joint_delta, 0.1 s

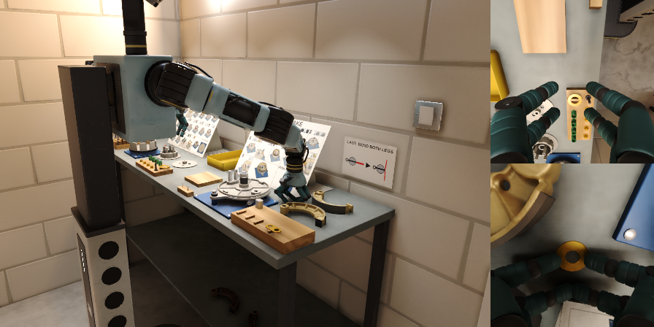R joints 65 24 -93 61 76 -67 -69, 537 -165 -7, 0 0 -100, -33 95 0, 21, tips 19 -18 109, 19 19 109, -19 5 107, -19 -5 107. L joints 82 99 -89 140 -95 85 -137, 303 335 200, 0 0 -100, -100 -3 0, 32, tips 19 24 131, 19 -24 131, -19 -24 131, -19 23 131. Torso joints 811. Base. Camera -319 -1090 527, 55 79 -29, 82 -57 0

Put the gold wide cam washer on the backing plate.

R525531508561501467526485t500509495i500487493m500491493r500509493 L500501500501500500500500t500501500i500500500m500499500r500501500 B500500500
